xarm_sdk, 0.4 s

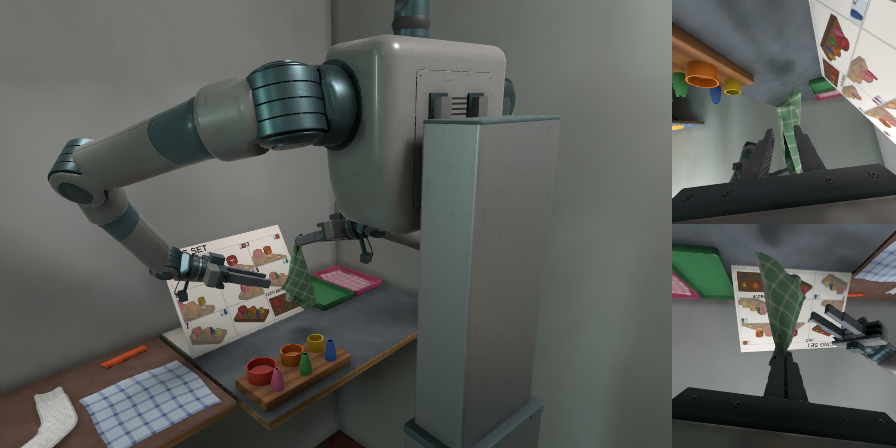R 494 -51 295, 89 28 -35, -22 96 20, 2. L 525 61 196, -21 -91 -36, 98 -22 0, 36. Base. Camera -494 591 658, 76 -59 -26, -61 -79 -2
right.set_servo_cartesian([494.0, -50.7, 294.7, 150.8, 66.2, 166.0])
right.set_gripper_position(15)
left.set_servo_cartesian([525.2, 60.6, 196.1, -179.5, 68.9, 77.7])
left.set_gripper_position(240)
base.move(0.0, 0.0, 0.0)

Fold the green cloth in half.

right.set_servo_cartesian([494.0, -50.8, 294.7, 150.8, 66.2, 166.1])
right.set_gripper_position(0)
base.move(0.2, 0.0, 0.0)
